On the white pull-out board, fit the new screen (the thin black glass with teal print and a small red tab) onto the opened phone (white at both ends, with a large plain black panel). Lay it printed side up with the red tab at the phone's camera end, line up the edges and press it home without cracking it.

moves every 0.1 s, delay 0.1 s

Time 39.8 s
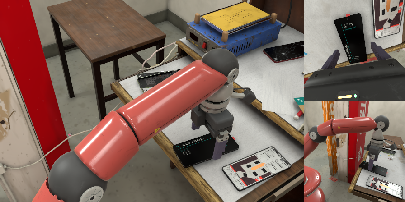C543 R531655379499600499539499408096e465616326

R480482498
R479482498
R478482496
R478483496
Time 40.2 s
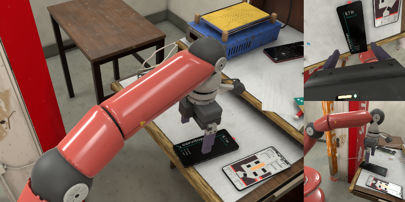C543 R523648378499600499539499408096e459611323

R479485495
R481488496
R482488496
R485490496
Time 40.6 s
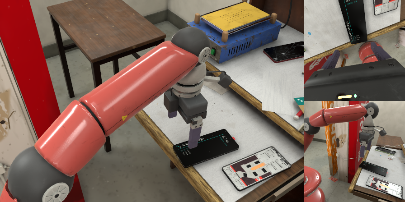C543 R515642377500600499539499408096e453606320

R489492497
R493496499
hold
R499499499
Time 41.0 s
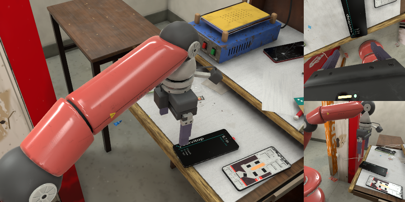C543 R511640377500600499539499408096e451605319

hold
hold
hold
hold
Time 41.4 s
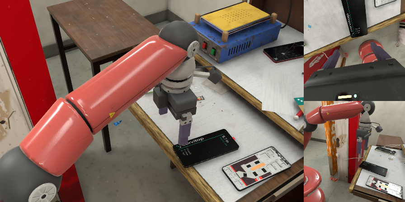C543 R511640377499600499539499408096e451605319

hold
hold
hold
hold
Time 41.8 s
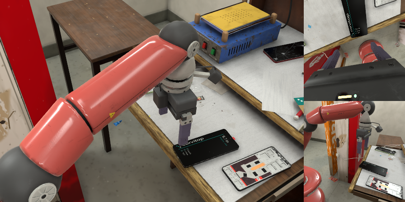C543 R511640377499600499539499408096e451605319

done
